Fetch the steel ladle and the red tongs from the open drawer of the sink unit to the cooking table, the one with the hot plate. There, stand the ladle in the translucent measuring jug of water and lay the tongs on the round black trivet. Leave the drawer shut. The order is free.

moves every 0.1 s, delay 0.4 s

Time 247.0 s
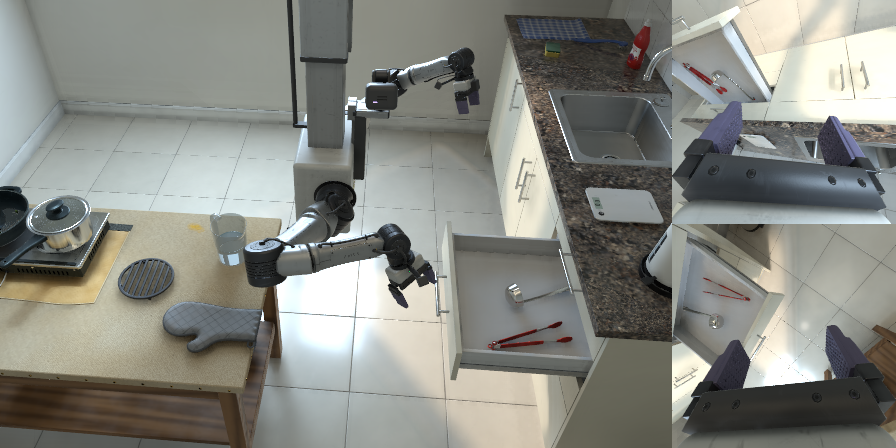C542 R557805524541590485425524439094e458766514 L625794739525592469554514583094e556797791

hold
B505500497
B518500488
B534500477
B547501468
B553502465
B550503468
B538503475
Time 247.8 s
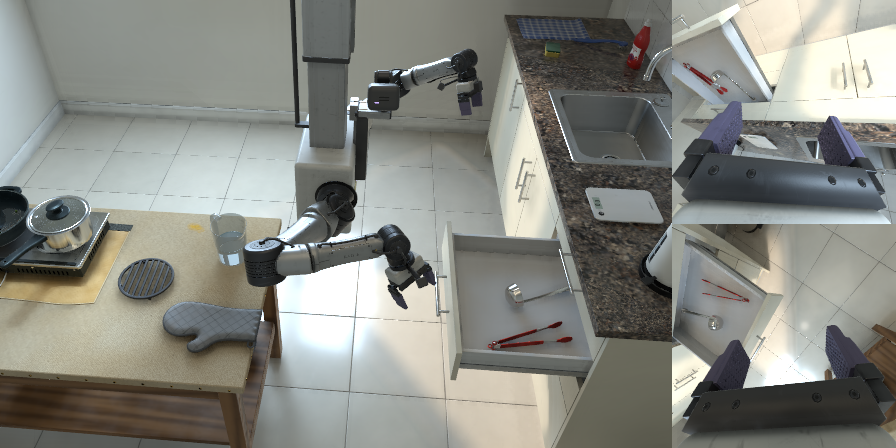C542 R557805522540590485423524440094e459766514 L630794737524592468555514582094e561797790

B521502486
hold
hold
hold
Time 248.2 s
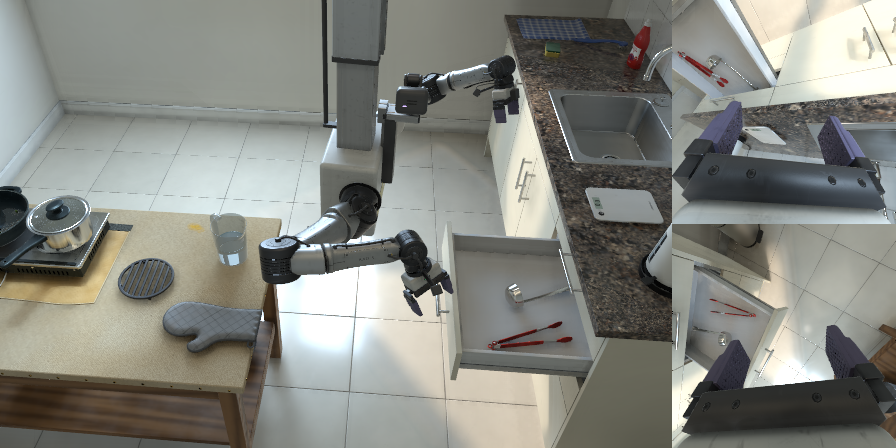C542 R567805515539590481418524448094e466766517 L660793722521592466563514576094e593797781

hold
hold
hold
hold
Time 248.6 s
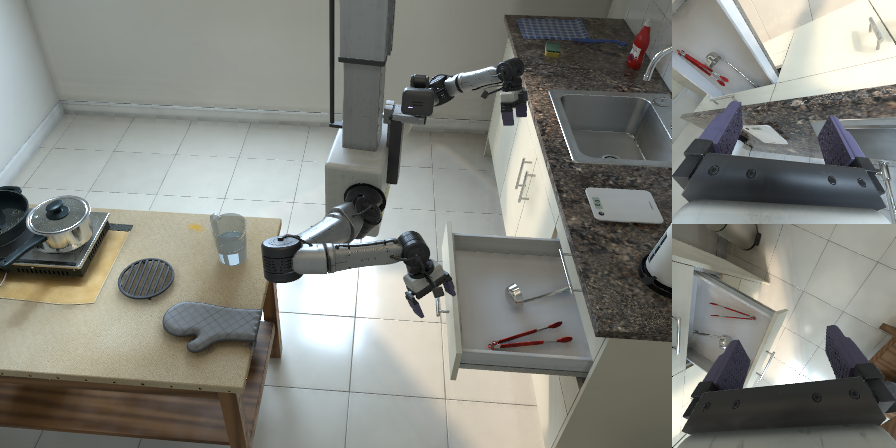C542 R567805515538590480417524449094e469766517 L663794720520592466564514576094e602797779

R500501501500500500472 L499501499
R505505503499498500500 L497504495502501499500
R512511506498494499500 L494509488506503498500
R523521512497489498500 L488518477511505498500
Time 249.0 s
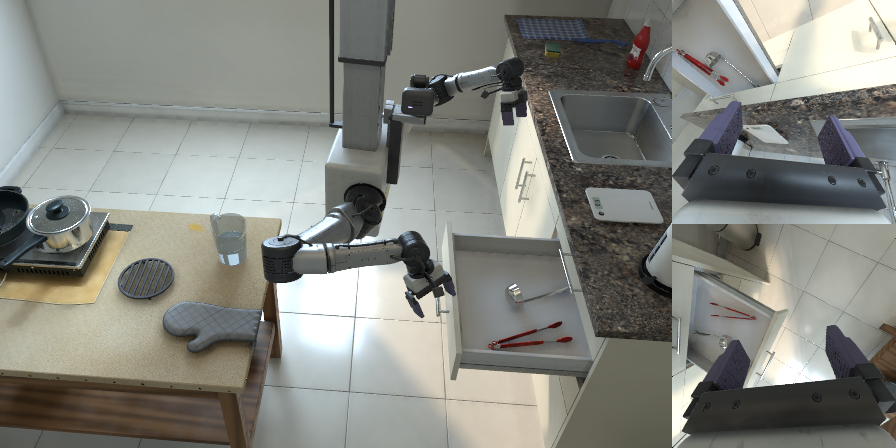C542 R568805515538590480417524449094e468766517 L663794720521592466564514576094e602797779

R532530517496485497500 L483526467514507499500
R537536520494483497500 L480530461516509500500
R539537521494482497500 L479530459516510502500e523502479
R540538523494481496500 L477531458514510505500e523491477
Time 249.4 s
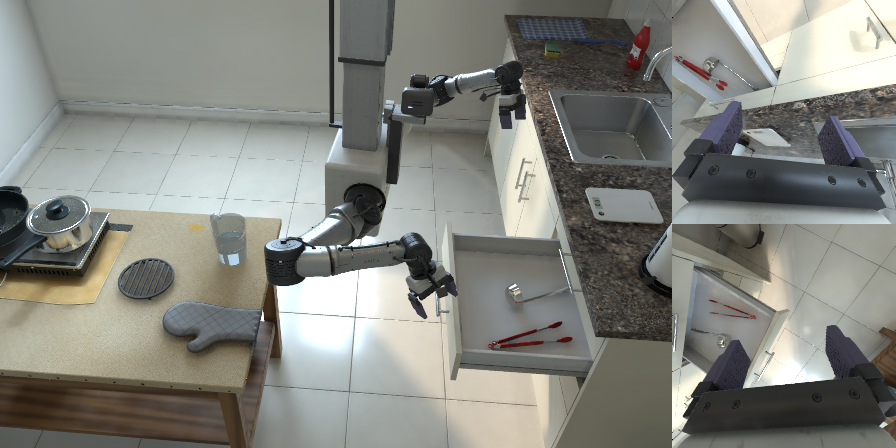C542 R571808516540590481420524444091e470767516 L661796716521593470566509575094e602797779

R540538523494481496500 L476531458512510508500
R539538523494482496500 L476531458509511510500
R539538522494482495500 L476532457506511511500
R539537522494482495500 L476531457503511512500e521497471
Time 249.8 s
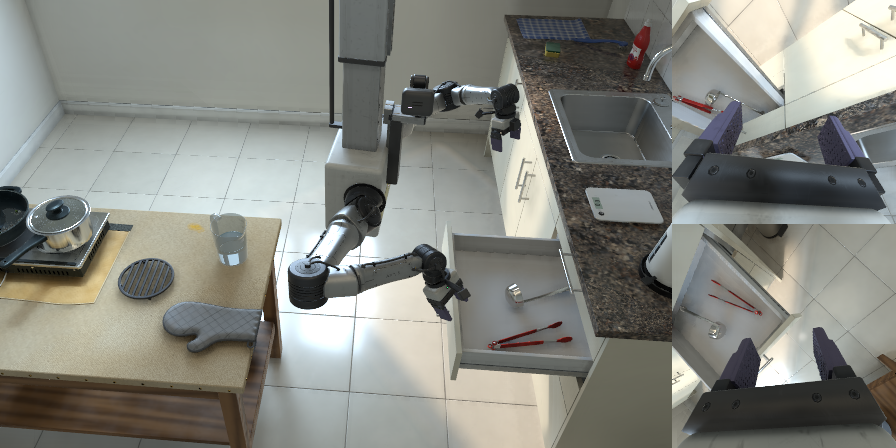C542 R586823525548587485438521425066e485775505 L653809700517598489575494566094e610799772

R539538522494482495500 L475531457500511513500e518498472
R540539523494482495500 L476530457497511513500
R540538523494482495500 L476531455494511512500
R539538522494482495500 L476532454491511510500
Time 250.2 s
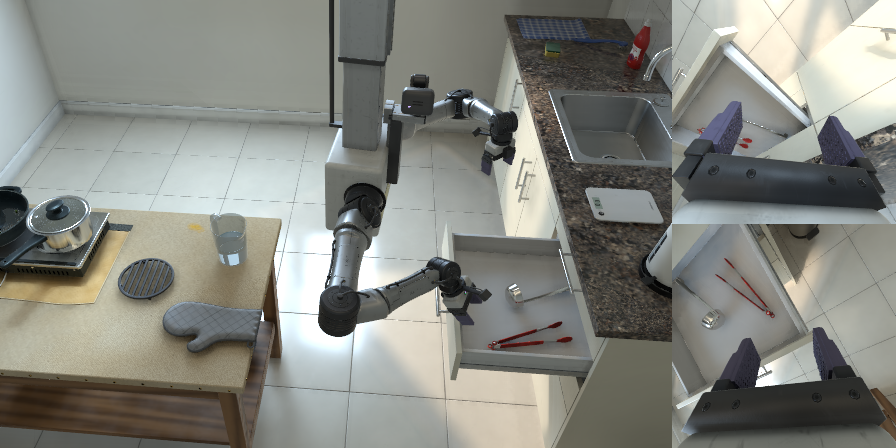C542 R602838534556582492461518410066e503792498 L643822682503600500585498553094e620800760

R538538521494483494500 L476530454488511509500
R538538522495483494500 L477530454486510507500
R538538522495483494500 L477530454484509505500
R537535521495483494500 L478530453481509502500e499539478
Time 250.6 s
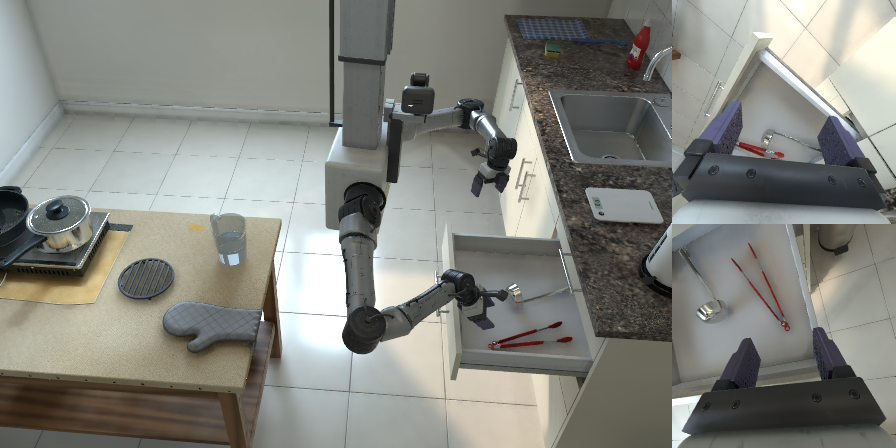C542 R619854544562578500486512402066e520812498 L633835664485599496591515538094e628803747

R532531518495486494500 L479530452480509499500
R520519511497491496500 L479530452479508495500
R507506503 L478528454479507492500
L474527460479506489500
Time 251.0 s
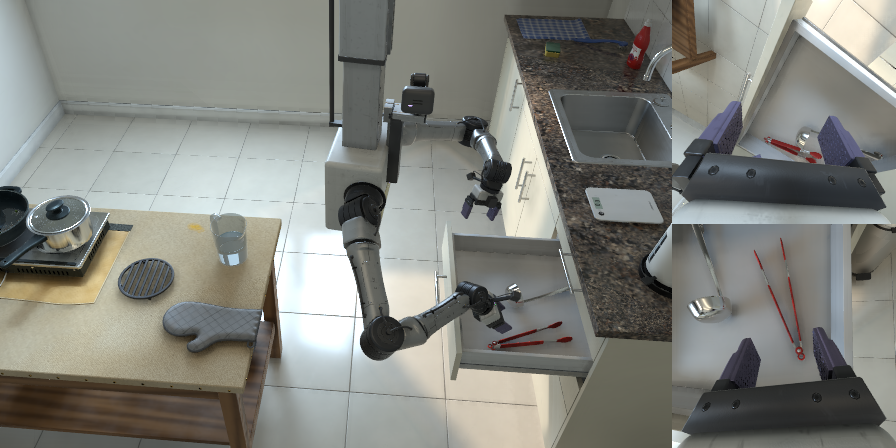C542 R634870553567573511511504401066e533828503 L623847645474594480593530520094e630816736

L469523468479505486500
R500500499 L464517482482504483500
L464513495485502484500
L473518501490501489500
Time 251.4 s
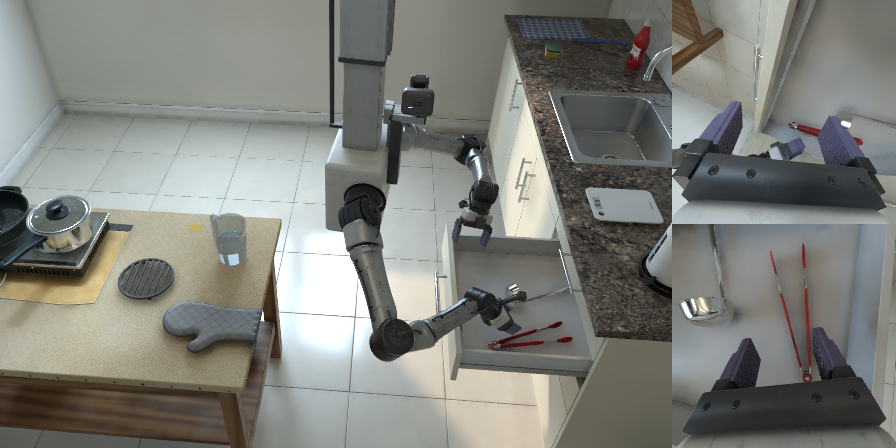C542 R641876557569570516522500403066e540835507 L613861624479586454597523499094e627835726

L484525502495500494500
L488524501
L486519501
L480510501
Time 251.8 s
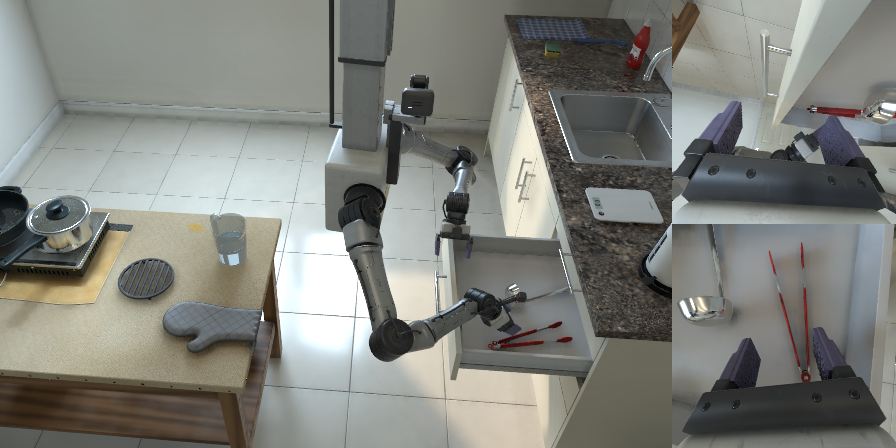C542 R641877557569571516522500403066e540835507 L600867619492578438600504492094e622844726

L475504502
L471500503
L467500503e492511493
L467500503
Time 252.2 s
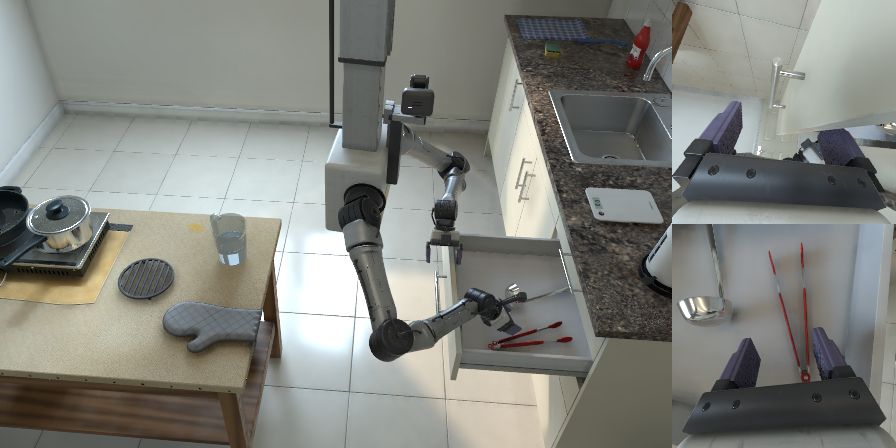C542 R641876557569571516522500403066e540835507 L594876620495577436600500492094e616852728

L470497503
L483485501
L498472500500501500500
L517470497500503500500
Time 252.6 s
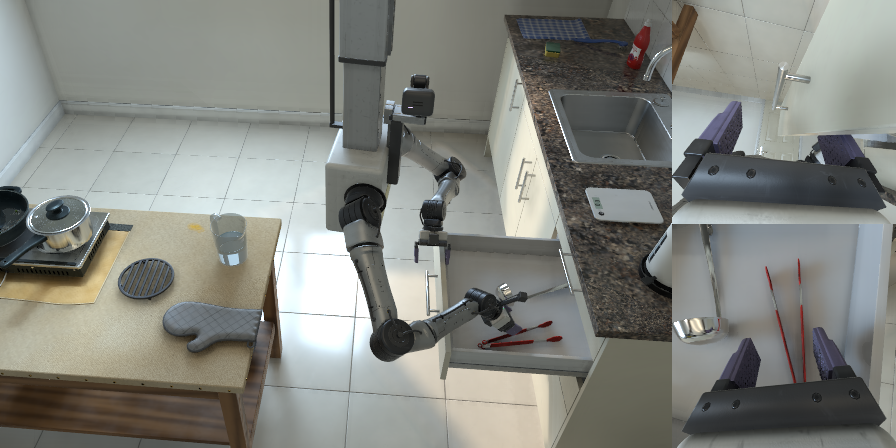C542 R641876557569571516522500402066e540835507 L582876621496577436600499492094e612858725

L531477494499505500500
L543488492499507500500
L551496490499510500500
L555499489498511501500e518469509
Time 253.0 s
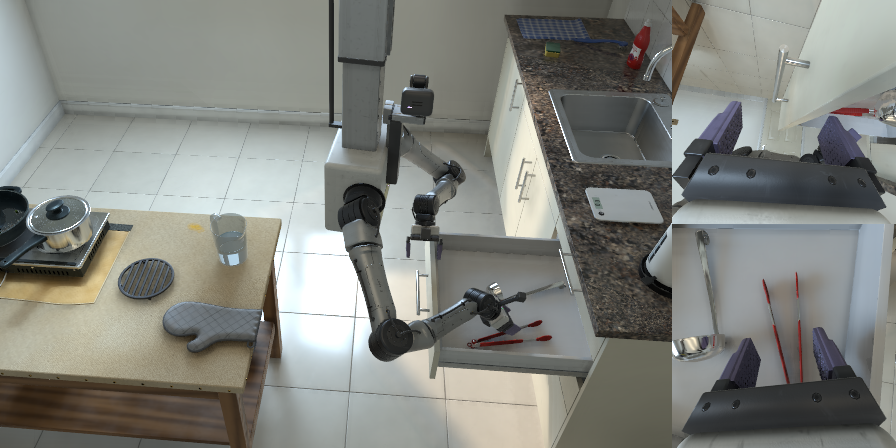C542 R641877557569571516522500402066e540835507 L579867621494577436600500490094e615856721

L556499488498511501500
L557500489498511500500
R500500500 L556501488498511500500
L554504489498511501500
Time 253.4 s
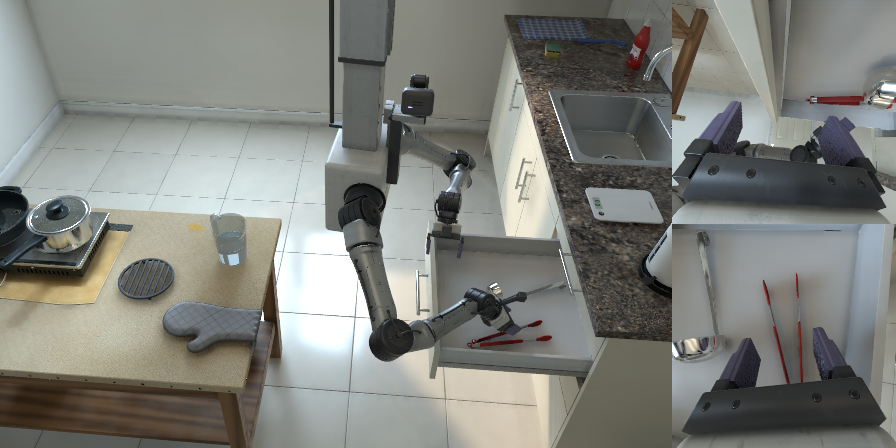C542 R641877557569571516522500402066e540835507 L596864617487576436598500480094e620847724

L552508489498511501500
L551515490498511500500
L549521490498511500500
L546526491499511500500
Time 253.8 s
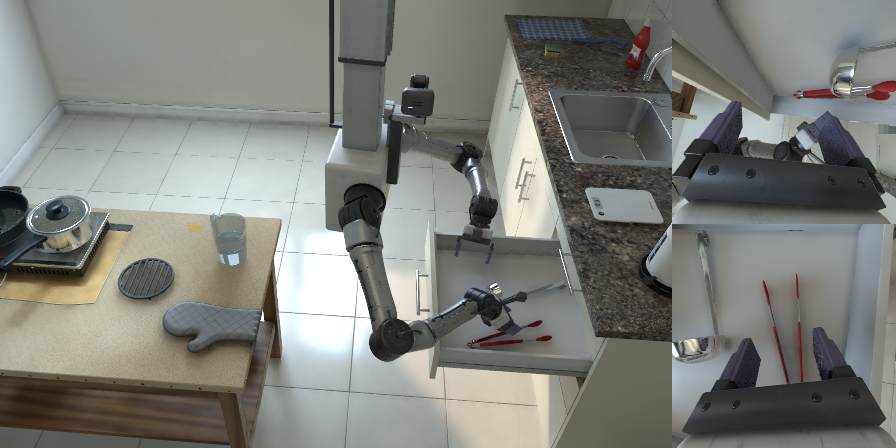C542 R641877557569570516522500402066e540835507 L619864613476574437593500465094e626838724

L542527492499510501500
L531521494499507500500
L520514496499505500500
L509508499
